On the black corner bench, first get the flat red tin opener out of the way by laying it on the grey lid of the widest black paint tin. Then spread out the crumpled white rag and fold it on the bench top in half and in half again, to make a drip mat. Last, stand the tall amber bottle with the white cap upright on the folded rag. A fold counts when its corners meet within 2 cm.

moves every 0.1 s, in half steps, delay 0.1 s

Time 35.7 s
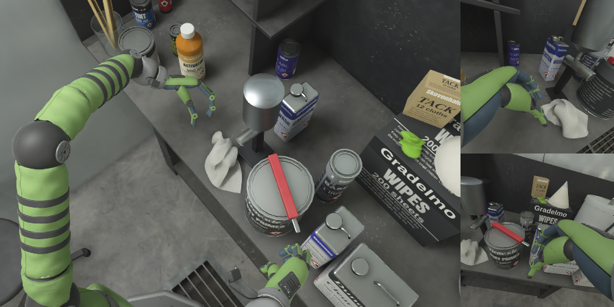C567 R526716280489594532585492552035t515516647i524566644m506566643e499657152 L482767393540571443418500442041t514487647i523432644m506431644e412686334

L533572500
L522554495
L512530495
hold
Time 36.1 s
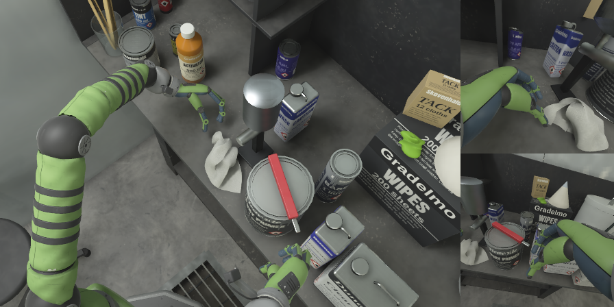C567 R526715280489594531585492552035t515516647i524566644m506566643e499657152 L488779394541570442419500442041t514487647i523432644m506431644e415691338

hold
hold
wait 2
L501498496
hold
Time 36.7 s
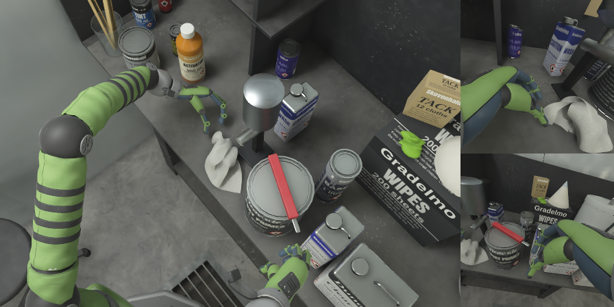C567 R526715280489594531585492552035t515516647i524566644m506566643e499657152 L488781394542570443419500442041t514487647i523432644m506431644e416692338

L501496496
L501496496
hold
hold
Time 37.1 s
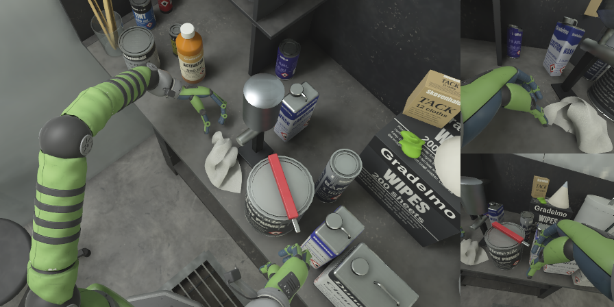C567 R526715280489594531585492552035t515516647i524566644m506566643e499657152 L489781393542571443419500442041t514487647i523432644m506431644e416692338

L504504493
L508512485
L514522479
L517526475
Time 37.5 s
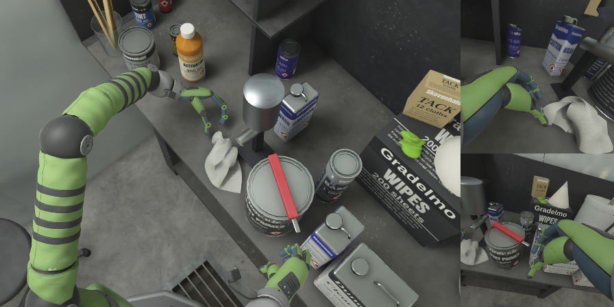C567 R526715280489594531585492552035t515516647i524566644m506566643e499657152 L489782392542571443419500442041t514487647i523432644m506431644e416692338

L517524475
L512518478
L505508487
hold
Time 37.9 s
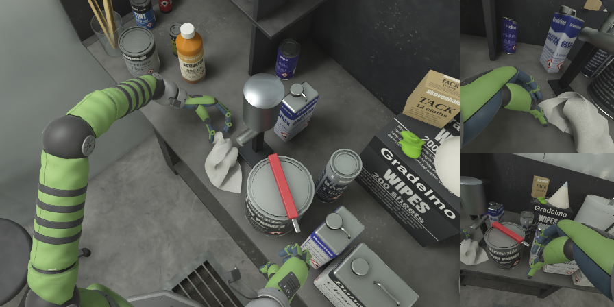C567 R526715280489594531585492552035t515516647i524566644m506566643e499657152 L492786389542570443419500441040t514487647i523432644m506432643e417692338

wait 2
Lm500498502
Li500502500
L500508494t500496500i500505500m500503502
L500510494i500505500m500503501
